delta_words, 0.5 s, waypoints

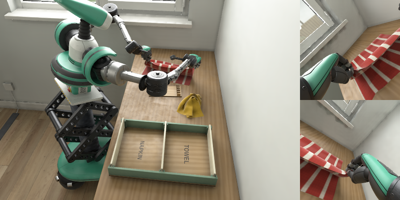R 260 866 1307, 12 94 32, 33 -34 88, 0, tips 15 48 121, 23 54 125, 3 54 124, -12 49 122, -27 51 109. L -12 873 1398, 13 97 21, -49 25 -83, 0, tips 18 -47 121, 22 -58 126, 4 -50 124, -13 -48 122, -28 -50 110. Base. Camera 975, 0 66 75, 100 0 0

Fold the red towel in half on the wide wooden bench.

R right 10 up 41 away 34 tipaway 2 cw 1 tipright 1t506528482i496478489m501490495r500500500l500500500 L right 9 up 41 away 31 tipaway 4 cw 2 tipright 2t503471482i497525488m501508496r500500500l500501500 B500500500
